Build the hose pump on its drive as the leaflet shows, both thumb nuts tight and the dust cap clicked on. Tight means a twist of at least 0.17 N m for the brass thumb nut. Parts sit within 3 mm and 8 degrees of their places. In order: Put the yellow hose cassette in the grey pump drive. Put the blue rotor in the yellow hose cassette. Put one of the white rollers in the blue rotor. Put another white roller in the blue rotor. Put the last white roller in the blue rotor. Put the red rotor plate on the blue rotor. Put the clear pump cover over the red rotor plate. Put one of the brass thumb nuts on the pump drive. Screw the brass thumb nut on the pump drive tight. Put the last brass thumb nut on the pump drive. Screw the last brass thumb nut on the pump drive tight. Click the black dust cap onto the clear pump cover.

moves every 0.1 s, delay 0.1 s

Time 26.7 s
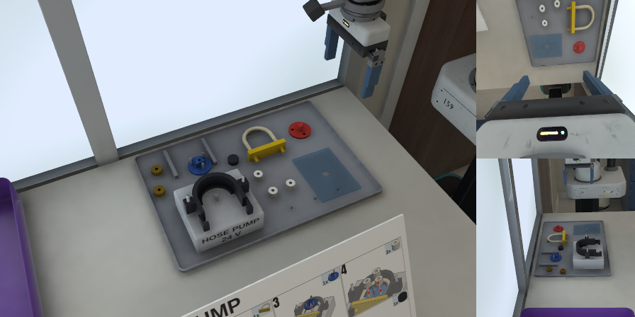C549 R545640422499600500458500591110e622535446

hold
R497503500
R493507501500500500460
R485515502500500500460
R477522503500500500460
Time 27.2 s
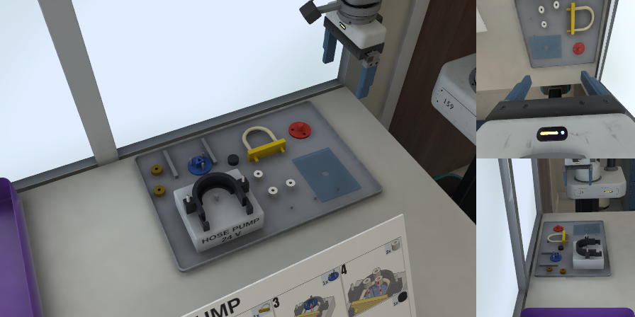C549 R543642422499600500458500591097e620536445

R468530504500500500460
R461538505500500500460
R456543505500500500460
R454545506500500500463
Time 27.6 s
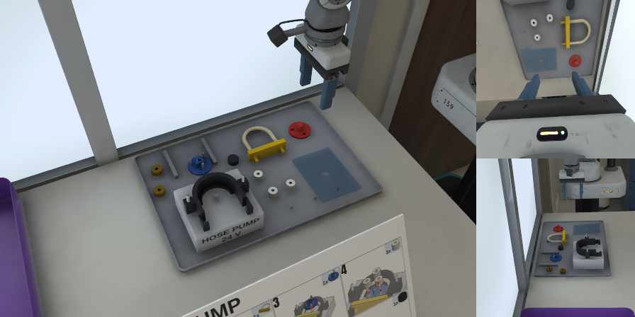C549 R530656423500600500458500591061e605541442

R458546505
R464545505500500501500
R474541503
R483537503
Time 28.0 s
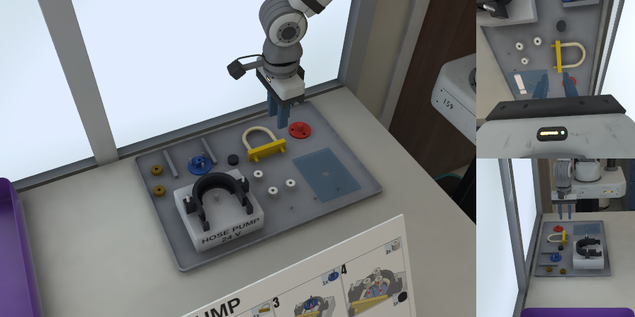C549 R514674425500600500458500591028e584553440

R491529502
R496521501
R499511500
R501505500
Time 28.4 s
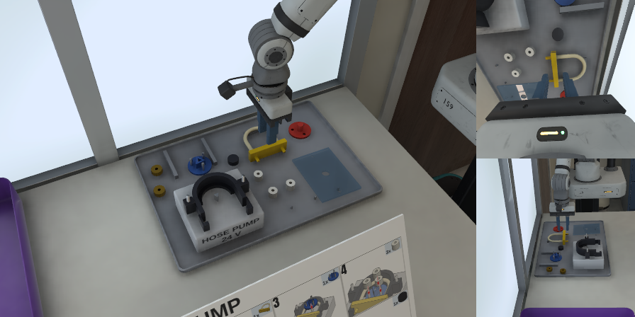C549 R510685426500600500458500591028e575561439

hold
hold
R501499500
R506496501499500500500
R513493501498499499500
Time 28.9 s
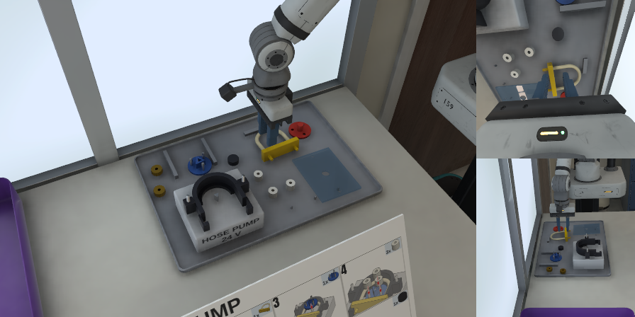C549 R511686426500600500458500591028e574561439

R518496502497498499500
R518502501496497499500
R512509500497498499500
R506512500498499499500
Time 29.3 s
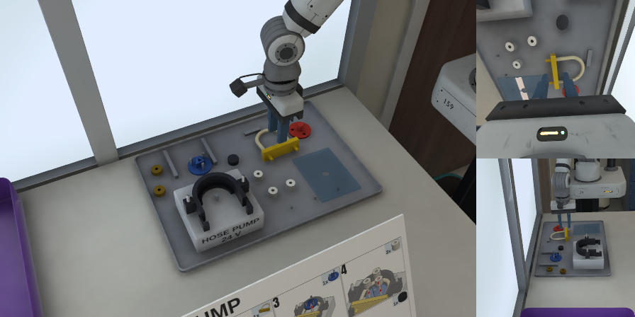C549 R517685427501600496456504590028e578558440

R502510500499499499500
hold
hold
hold
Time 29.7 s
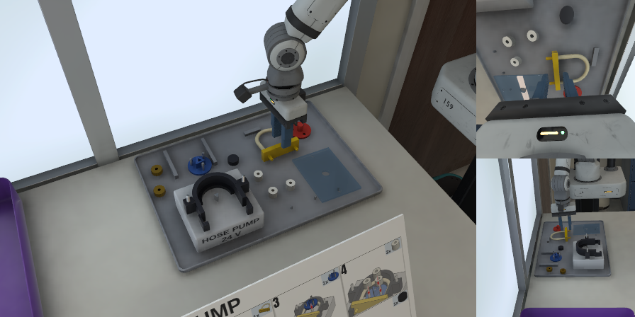C549 R518688427502600494455506589028e576559441

R500509500499500500500
R499518500
R499521500
R500516499
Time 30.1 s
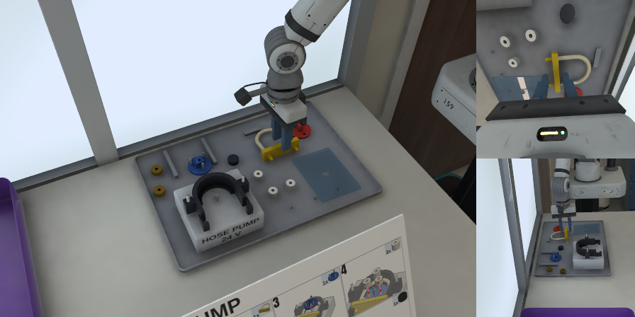C549 R518692427502600493455507589028e574561441

R500509500
hold
hold
hold
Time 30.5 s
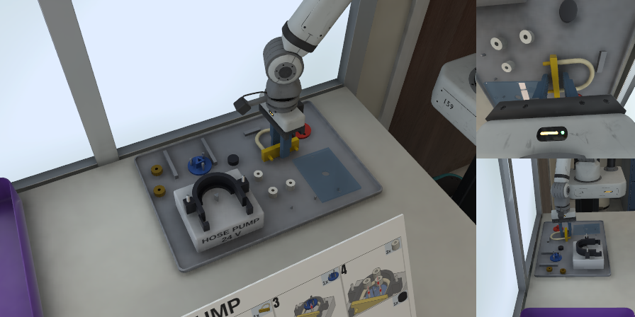C549 R518697427502600493455507589028e571564440

hold
hold
R500499500500500500472
hold
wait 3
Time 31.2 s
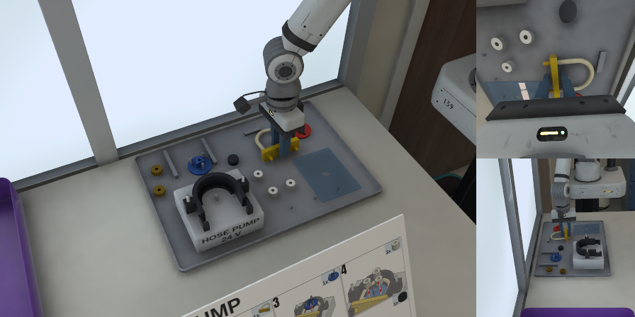C549 R518696427502600493455507589018e571564440

R501500500
hold
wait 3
R500492500
R499483499
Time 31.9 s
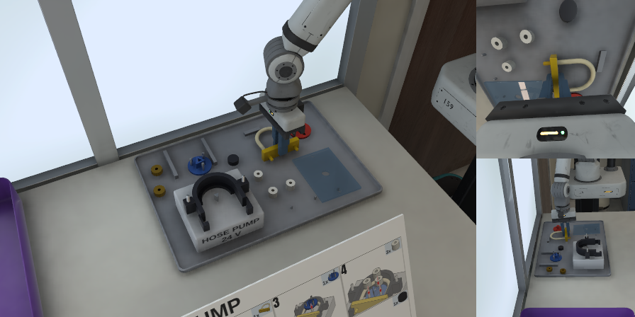C549 R518696427502600493455507589011e572564440

R497470495
R492462488500501500500
R484457474501501500500
R476459460502501500500
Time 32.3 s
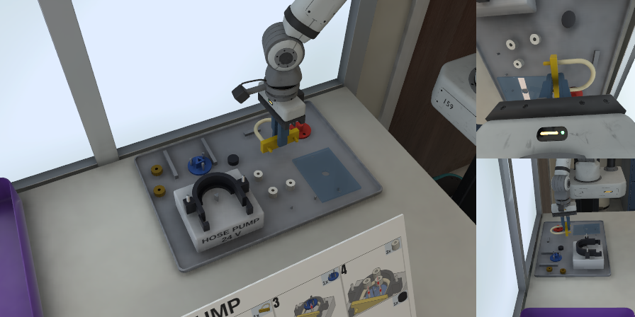C549 R517686424502600493455507589011e577559440

R471466449502501500500
R469473444502501501500
R467480442501501501500
R466484441501501501500
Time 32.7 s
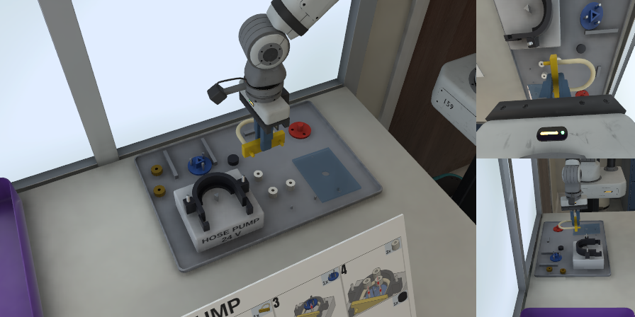C549 R506671406502600496457504590011e577560431

R468491445501501501500
R471498451501501501500
R478509462501501501500
R485519474501501501500
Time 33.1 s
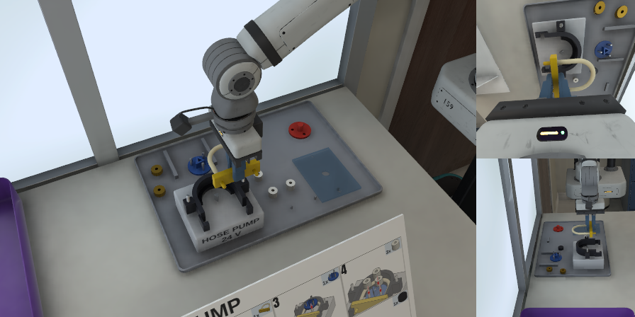C549 R493667383501600499458502591011e570572419

R493521487
R498517496
R500509500
hold
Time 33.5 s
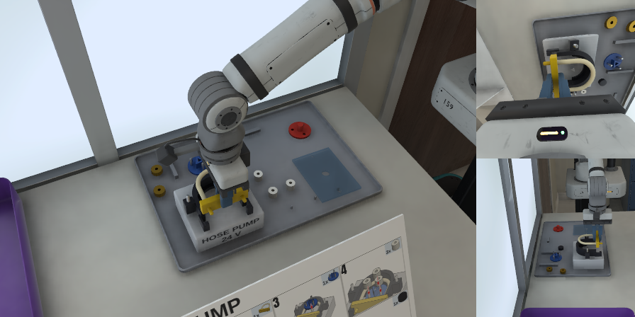C549 R489674376500600500459500591011e566581415

hold
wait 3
R500501500
R500502500
R500503499
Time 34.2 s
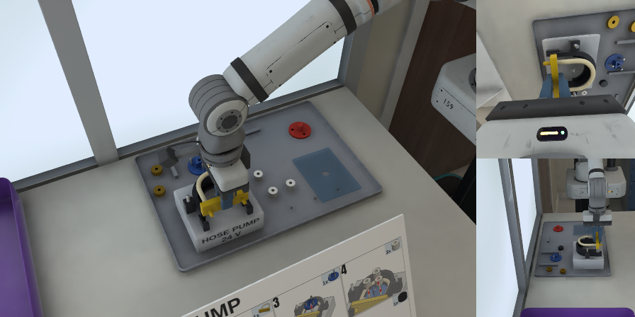C549 R489675376500600499459500591011e566581414

R500502499
R500502500
R500502500
R501504500
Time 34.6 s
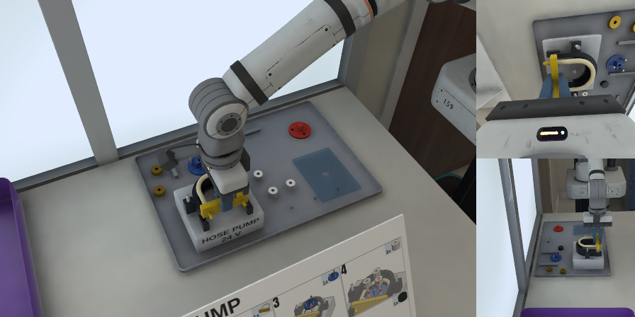C549 R489677376500600499459500591011e566582414

R501505500
R501504500
R500503500
R500503500
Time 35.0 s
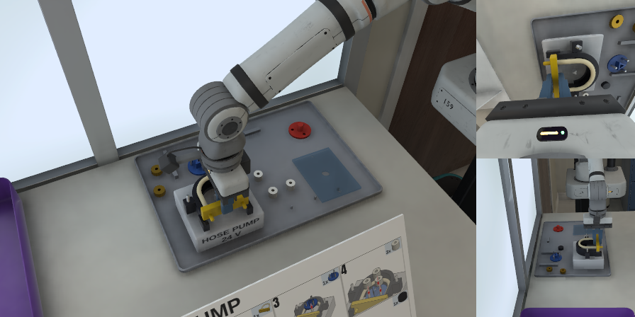C549 R489678376500600499459500591011e565583414

R500503500
R500504500
R500505500
R500506500
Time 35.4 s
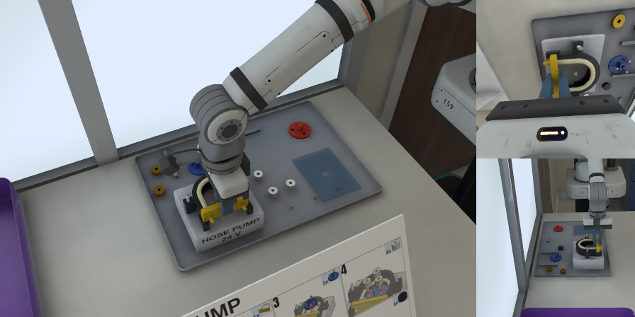C549 R489680376500600499459500591011e565583414

R500506500
R500506500
R500505500
R500504500
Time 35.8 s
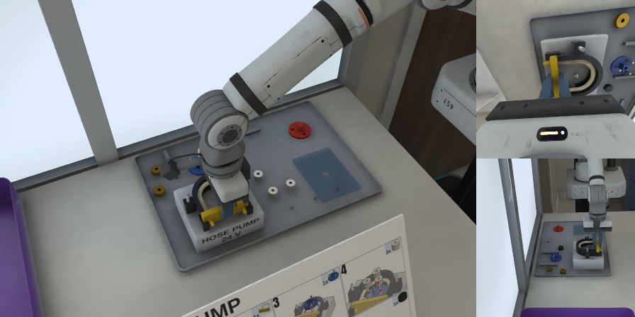C549 R489682376500600499459500591011e564585414

R500503500
R500502500
hold
hold
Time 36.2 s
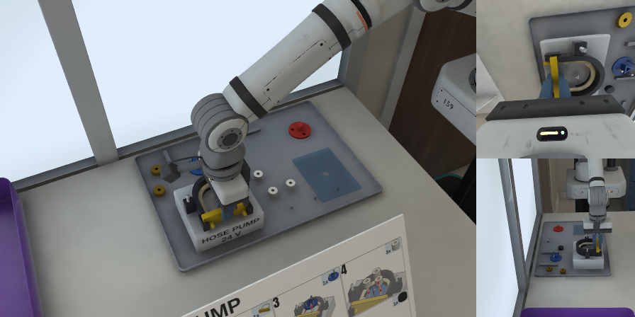C549 R489684376500600499459500591011e564585413

R500501500500500500514
R500501500500500500509
hold
R500500500
hold
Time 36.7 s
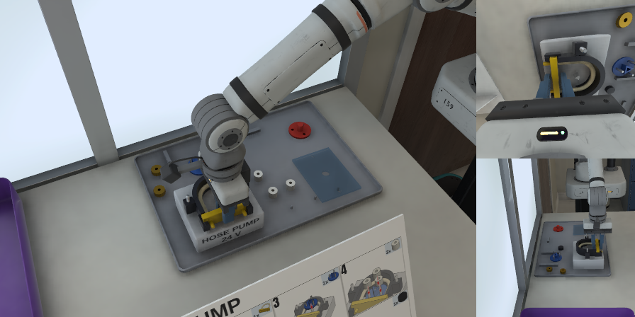C549 R489684376500600499459500591020e564585413

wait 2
R500492500
R500484501
R498475506500497500500
R495472513500494500526
